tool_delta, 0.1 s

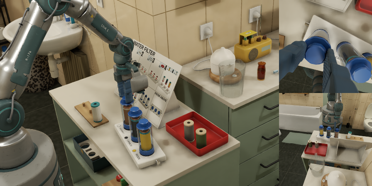R -134 874 1470, 0 100 0, 51 0 -86, 36. Base. Camera 1838, -5 50 86, 100 10 0

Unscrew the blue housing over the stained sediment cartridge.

R500499501500500500515
